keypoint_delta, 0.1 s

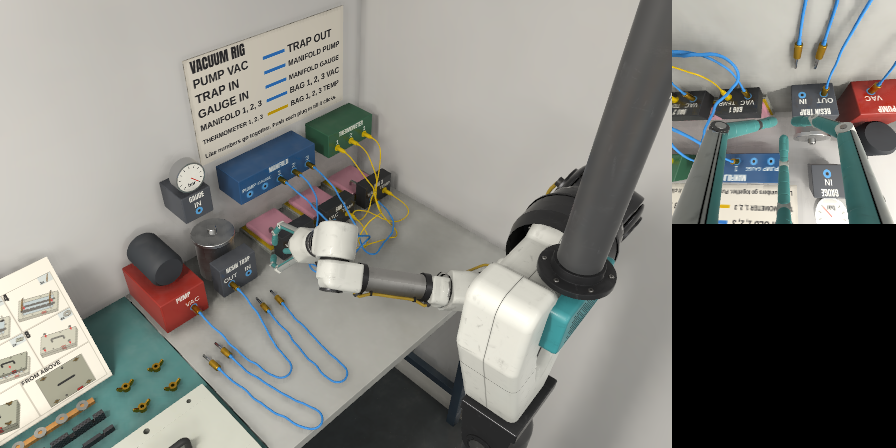R -139 955 1040, -48 64 60, -87 -39 -29, 25, tips 0 -19 200, 16 10 200, -17 9 200. Base. Camera 1101, 0 64 77, 100 0 0

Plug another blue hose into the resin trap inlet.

R495538475511508497502507497t500500500i500500500m500500500
